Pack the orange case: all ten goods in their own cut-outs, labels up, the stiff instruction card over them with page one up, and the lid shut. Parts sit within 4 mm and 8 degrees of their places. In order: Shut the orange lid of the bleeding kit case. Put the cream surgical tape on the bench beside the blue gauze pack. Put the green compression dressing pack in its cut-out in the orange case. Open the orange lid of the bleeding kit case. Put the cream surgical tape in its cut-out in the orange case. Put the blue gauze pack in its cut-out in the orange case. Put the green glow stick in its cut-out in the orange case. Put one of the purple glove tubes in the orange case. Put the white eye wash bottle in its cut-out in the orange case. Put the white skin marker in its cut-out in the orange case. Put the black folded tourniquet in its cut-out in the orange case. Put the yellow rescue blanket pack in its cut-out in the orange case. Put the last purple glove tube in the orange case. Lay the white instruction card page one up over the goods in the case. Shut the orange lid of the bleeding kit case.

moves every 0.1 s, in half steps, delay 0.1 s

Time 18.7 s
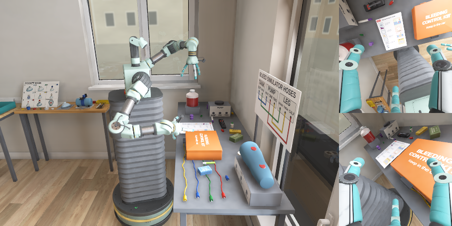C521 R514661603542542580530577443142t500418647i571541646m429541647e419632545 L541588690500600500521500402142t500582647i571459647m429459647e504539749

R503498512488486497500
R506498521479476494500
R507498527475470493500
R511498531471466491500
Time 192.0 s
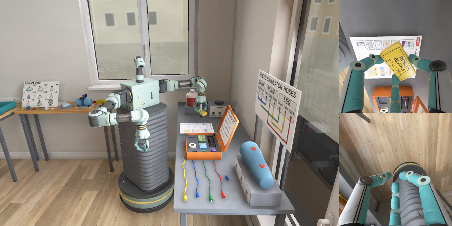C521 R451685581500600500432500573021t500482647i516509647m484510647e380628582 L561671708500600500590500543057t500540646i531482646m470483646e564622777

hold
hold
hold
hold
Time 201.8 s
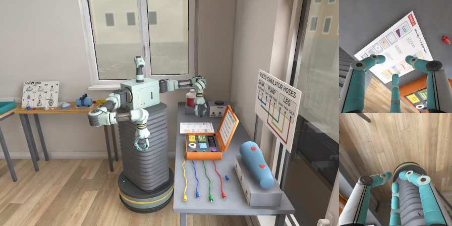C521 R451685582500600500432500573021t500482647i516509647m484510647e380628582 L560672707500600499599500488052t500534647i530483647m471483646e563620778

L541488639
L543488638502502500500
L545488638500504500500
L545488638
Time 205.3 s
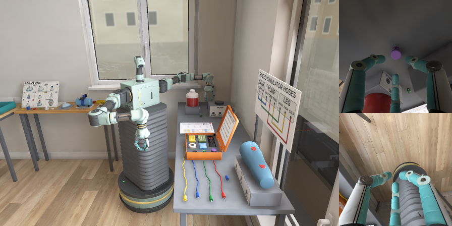C521 R451685582500600500432500573021t500482647i516509647m484510647e380628582 L596683820500600500598500480052t500534647i530483647m471483646e526622823

L502574498e505530494
L500560498e507524495
L498536498
hold
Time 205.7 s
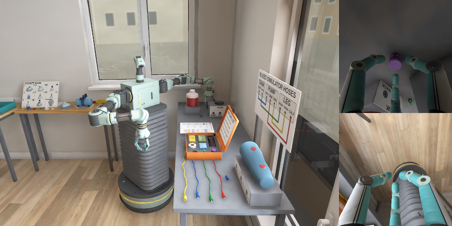C521 R451685582500600500432500573021t500482647i516509647m484510647e380629582 L597694820500600500598500480052t500534647i530483647m471483646e527626822

hold
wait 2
Lt500495500i495503500m503502501
hold
Lt500495500i495503500m504502500
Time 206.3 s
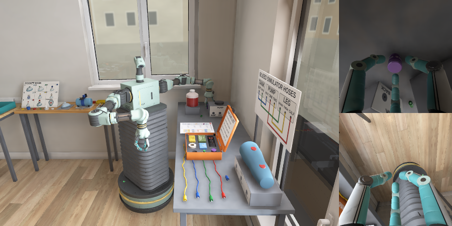C521 R451685582500600500432500573021t500482647i516509647m484510647e380629582 L597695819500600500598500480048t500531647i528484647m472484647e527626822

Lt500495500i495503500m505503500
Lt500495500i495503500m505503500
Lt500495500i495503500m505503500
Lt500495500i495503500m505503500
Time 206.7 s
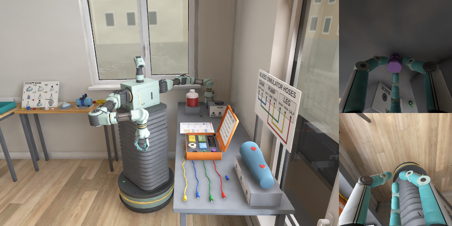C521 R451685582500600500432500573021t500482647i516509647m484510647e380629582 L597695819500600500598500480034t500524647i521488647m478487647e527626822

Lt500495500i495503500m505503500
Lt500499500i499500500m502501500
Lt500497498i494503497m505503497
Lt500493497i490505495m509505495
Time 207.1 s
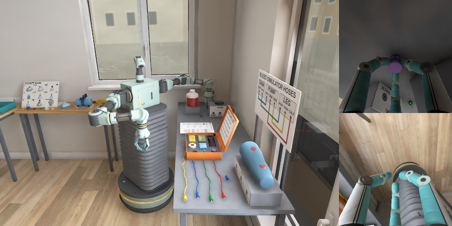C521 R451685582500600500432500573021t500482647i516509647m484510647e380629582 L597695819500600500598500480029t500523647i519489647m480489647e527626822

Lt500492497i489506495m510506495
Li491505496m509505496
Lt500493497
hold
hold
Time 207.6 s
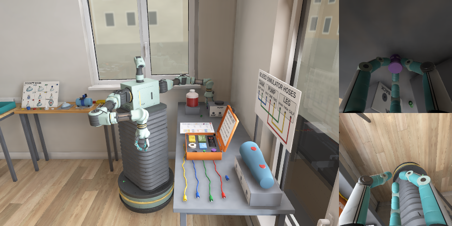C521 R451685582500600500432500573021t500482647i516509647m484510647e380629582 L597695819500600500598500480028t500522646i519489647m481489646e527626822

L496472500
L494446497
L484416482500502500500
L472400465500506500500
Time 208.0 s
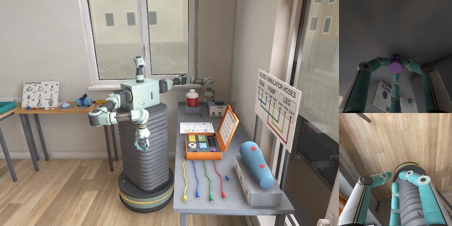C521 R451685582500600500432500573021t500482647i516509647m484510647e380629582 L597690819500600500598500480028t500522646i519489647m481489646e526624823

L462392447502510500500e472468515
L455390435500512500500e479468512
L452396424500512500500e483468508
L451406416500512500500e489472505
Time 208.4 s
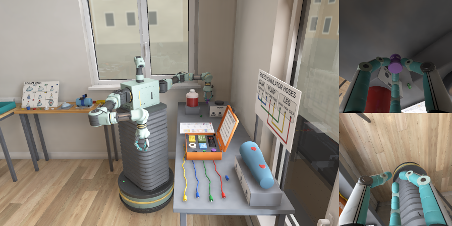C521 R451685582500600500432500573021t500482647i516509647m484510647e380628582 L591673810500600500597500475028t500522646i519489647m481489646e521618825

L452420404500514500500
L453432394500516500500
L457450384500518502500
L457462377500520502500
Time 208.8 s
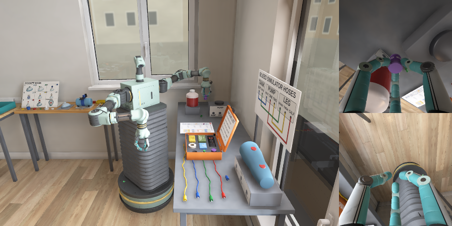C521 R451685582500600500432500573021t500482647i516509647m484510647e380628582 L583659792501600501594499465028t500522646i519489647m481489646e522615825

L460474375500520502500e547504471
L460482375498520502500e554512466
L462486375498520502500e563518459
L464486375498520500500
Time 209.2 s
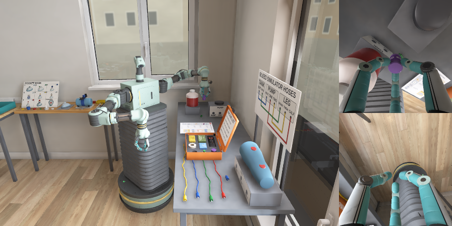C521 R451685582500600500432500573021t500482647i516509647m484510647e380629582 L577656773500600501590500456028t500522646i519489647m481489646e530616820

L463486377500518500500
L464488385500518500500
L466492404500514500500
L470496424498512502500
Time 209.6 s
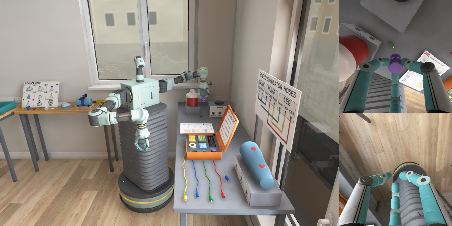C521 R451685582500600500432500573021t500482647i516509647m484510647e380628582 L572654753500600501585500447028t500522646i519489647m481488646e541617811

L481498454
hold
hold
L496498500i491506495m508506496
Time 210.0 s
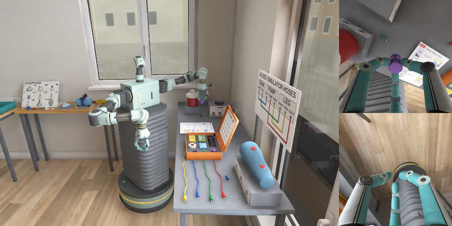C521 R451685582500600500432500573021t500482647i516509647m484510647e380628582 L569654745500600500582500443028t500522646i519489647m481488646e544618808

hold
hold
B501499501
B503495503
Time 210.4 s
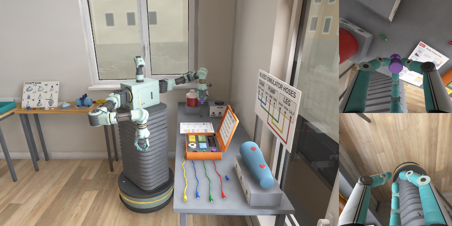C521 R451685582500600500432500573021t500482647i516509647m484510647e380628581 L569654745500600500582500443028t500522646i519490646m480489646e544618807

B506489506
Li492505496 B510482509
B514476512
B517470516
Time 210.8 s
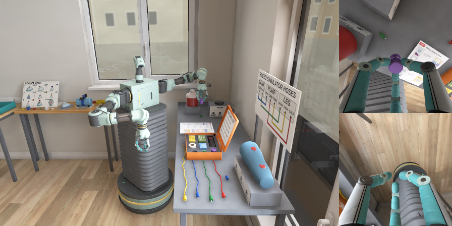C521 R452685577500600500430500572021t500482647i516509647m484510647e381628573 L567655743499600500584500445028t500522646i519490646m481489646e540618802

B521465519
B524460522
B527456524
B529451526
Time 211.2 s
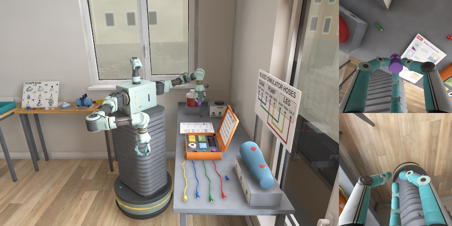C521 R455685561500600500426500568021t500482647i516509647m484510647e385628552 L560655733500600500587500450028t500522646i519490646m481489646e529618791

B531447528
B534444530
B536441532
B537439533
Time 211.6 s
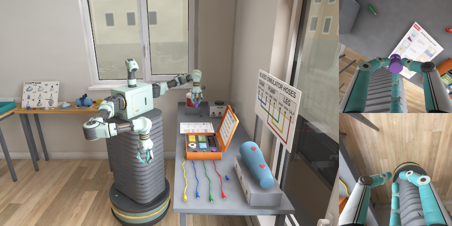C521 R461685535500600500420500560021t500482647i516509647m484510647e392628523 L550654716500600500591500458028t500522646i519490646m481489646e515618773

B538437534
B539436535
B540435535
B540435535
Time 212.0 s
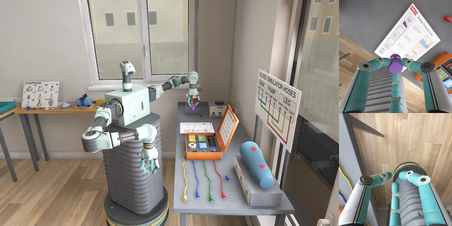C521 R471685509500600500415500552021t500482647i516509647m484510647e404628490 L541654698500600500595500468028t500522646i519490646m481489646e501618752

Lt500492497i493506497 B539436535
B538437534
B537438533
B536441532
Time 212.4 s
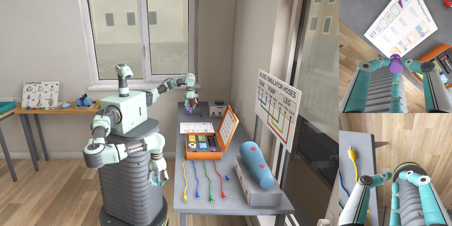C521 R483685484500600500410500543021t500482647i516509647m484510647e418628458 L534654679500600500597500477028t500522646i519490646m481489646e489618728

B534444531
B532447529
B530450526
Li492505497m507507497 B527455524
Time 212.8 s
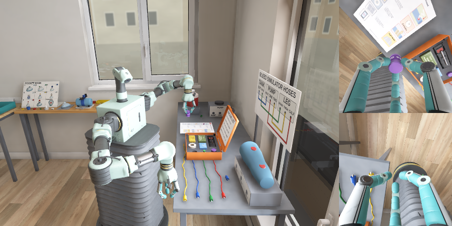C521 R495685466500600500407500536021t500482647i516509647m484510647e433628433 L530654664500600500599500485028t500522646i519490646m481489646e480618708

B524460522
B521465519
B517470516
B514476513
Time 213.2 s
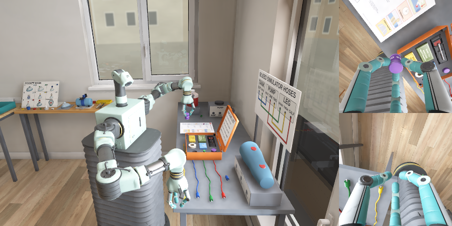C521 R504685452500600500405500531021t500482647i516509647m484510647e444628416 L528654652500600500600500491028t500522646i519490646m480489647e476618694

B511482510
B507488506
B503494503
hold
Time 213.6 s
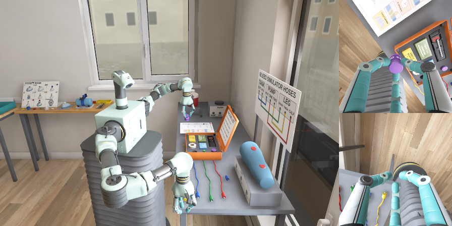C521 R509686446500600500404500528021t500482647i516509647m484510647e448628410 L527654647500600500600500493028t500522646i519490647m480489647e474618689

hold
hold
hold
hold
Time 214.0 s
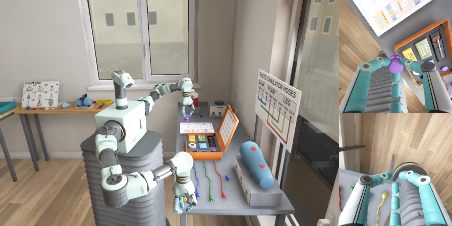C521 R509685447500600500404500528021t500482647i516509647m484510647e448628411 L527654648500600500600500493028t500522646i519490647m480489647e474618689

hold
hold
hold
L500496482500502500500
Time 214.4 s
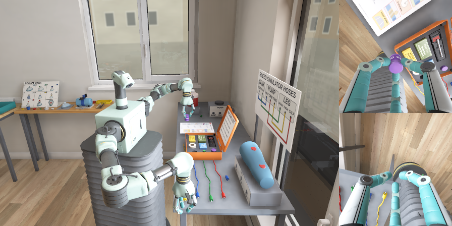C521 R509685447500600500404500528021t500482647i516509647m484510647e448628411 L527654648500600500600500493028t500522646i519490647m480489647e474618689

L503496458
L508508424500506500500
L511524401500506500500
L513536385500508500500
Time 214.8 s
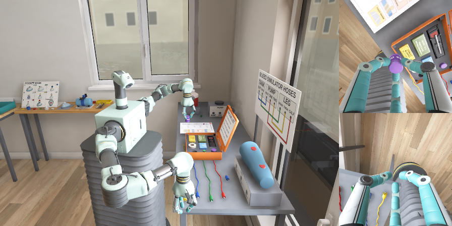C521 R509685447500600500404500528021t500482647i516509647m484510647e448628411 L529657635500600500600500490028t500522646i519490647m480489647e482619686

L512542379500508500500
L512542379500510500500
L510544378500510500500m509506496
L509544380498508500500
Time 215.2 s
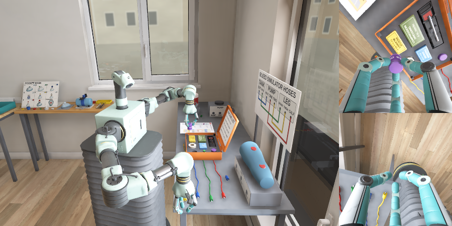C521 R509685447500600500404500528021t500482647i516509647m484510647e448628411 L531663618499600501599501486028t500522646i519490647m480489647e500624677

L509544380498508500500
L507544380498508500500
L507542382500508498500
L508540388500508498500
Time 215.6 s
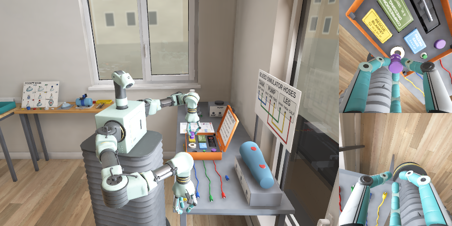C521 R509685447500600500404500528021t500482647i516509647m484510647e448628411 L533671598499600500598501481028t500522646i519490647m481489646e516631663

L509538400
L508538424498504500500
L505536452
L502526478498502500500
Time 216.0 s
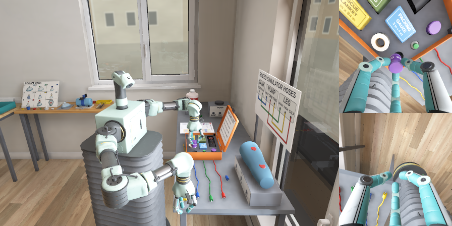C521 R509685446500600500404500528021t500482647i516509647m484510647e448628411 L535678584499600500598501479028t500522646i519490647m481489646e525636651

hold
hold
hold
hold
hold
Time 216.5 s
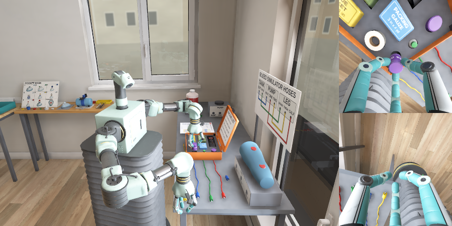C521 R509685446500600500404500528021t500482647i516509647m484510647e448628411 L535680582500600500598500478028t500522646i519490647m481489646e525637650

hold
L498498504
hold
hold
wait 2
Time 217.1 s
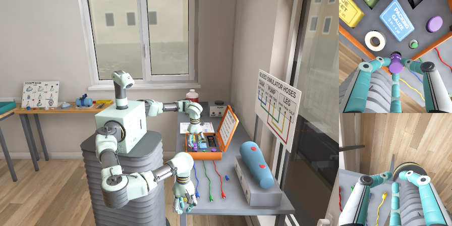C521 R509685446500600500404500528021t500482647i516509647m484510647e448628411 L535680583500600500598500478028t500522646i519490647m481489646e525637651

L498500500
L498506500
L496510498i493506497m508506496
L496512498
L496512498
L498512500
